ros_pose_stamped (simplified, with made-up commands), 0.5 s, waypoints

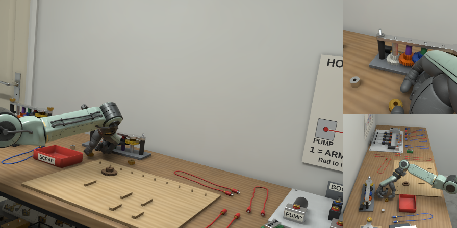R 720 -77 13, -6 53 -85, 99 11 0, 16, tips 22 31 129, 23 81 131, 8 52 88, -13 49 79. Base. Camera -389 -1023 439, 86 48 -17, 50 -86 12
pose: {position: {x: 0.7203, y: -0.0767, z: 0.0133}, orientation: {x: -0.640, y: -0.716, z: -0.185, w: 0.206}}
gripper: {position: 0.0163}
thumb: {thumb_x: 0.0219, thumb_y: 0.0313, thumb_z: 0.1287}
index: {index_x: 0.0228, index_y: 0.0812, index_z: 0.1305}
middle: {middle_x: 0.0083, middle_y: 0.0523, middle_z: 0.0880}
ring: {ring_x: -0.0131, ring_y: 0.0485, ring_z: 0.0788}
base: {forward: 0.0000, left: 0.0000, turn_left: 0.000}

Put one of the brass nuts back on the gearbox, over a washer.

pose: {position: {x: 0.7148, y: -0.0695, z: 0.0105}, orientation: {x: -0.640, y: -0.717, z: -0.185, w: 0.206}}
gripper: {position: 0.0210}
thumb: {thumb_x: 0.0220, thumb_y: 0.0281, thumb_z: 0.1287}
index: {index_x: 0.0225, index_y: 0.0844, index_z: 0.1305}
middle: {middle_x: 0.0074, middle_y: 0.0522, middle_z: 0.0895}
ring: {ring_x: -0.0131, ring_y: 0.0486, ring_z: 0.0794}
